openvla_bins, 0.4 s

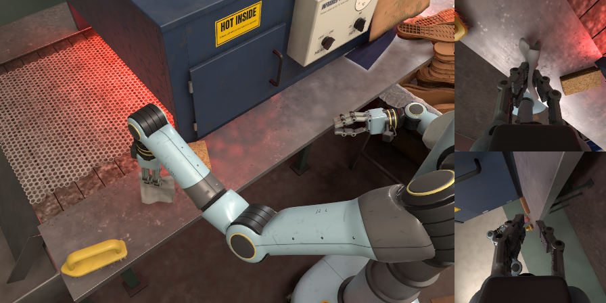R 349 -78 1154, -97 13 20, 23 78 58, 20. L -189 73 954, -9 58 81, 18 -79 59, 3. Camera 934, 0 -59 -81

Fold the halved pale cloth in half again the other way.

128 128 128 128 128 128 48 115 118 136 136 98 80 14
